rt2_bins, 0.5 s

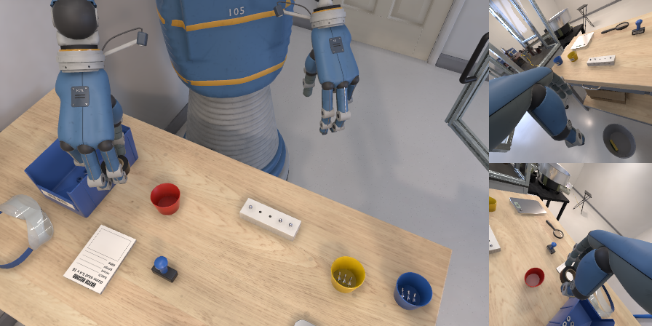R 661 -441 1055, 0 0 -100, 97 -26 0, 51, tips 27 32 198, 42 108 200, 11 111 199, -19 69 90. L 560 112 975, 0 -4 -100, -100 0 0, 125, tips 26 1 198, 41 -150 200, 11 -151 199, -18 -65 106. Camera 1269 -324 1761, -59 18 -79, 30 95 0

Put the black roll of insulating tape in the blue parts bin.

0 128 128 128 128 128 128 194 128 128 128 128 128 128 128 128 128 128 128 128 138 139 156 132 129 127 47 128 128 128 128 128 128 128 128 128 128 128 128
